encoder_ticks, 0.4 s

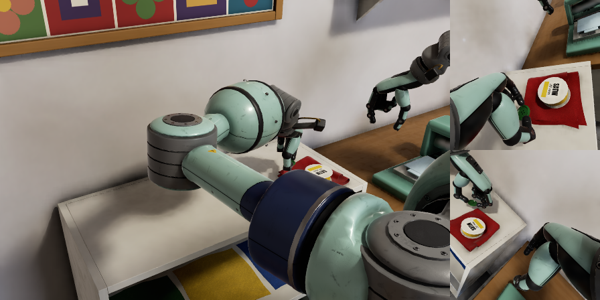R joints 73 74 -65 115 -106 66 -155, 528 -333 129, -1 0 -100, 96 29 -1, 28, tips 15 17 124, 15 76 126, 6 44 74, -10 41 66. L joints 88 12 -96 81 73 -49 27, 592 -100 45, -1 0 -100, -65 76 1, 12, tips 18 -27 107, 17 -65 108, 6 -44 67, -10 -41 60. Torso joints 370. Camera -82 498 566, 75 -46 -48, -52 -85 0
2877,2889,1313,3357,842,2799,288,28,15,17,124,15,76,126,6,44,74,-10,41,66,3047,2186,960,2973,2874,1485,2353,12,18,-27,107,17,-65,108,6,-44,67,-10,-41,60,370

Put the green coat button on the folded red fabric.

2875,2889,1312,3356,841,2796,288,28,15,17,124,15,76,125,6,43,74,-10,40,65,3020,2142,943,2917,2853,1516,2355,9,18,-29,106,18,-62,107,6,-45,65,-10,-42,58,372
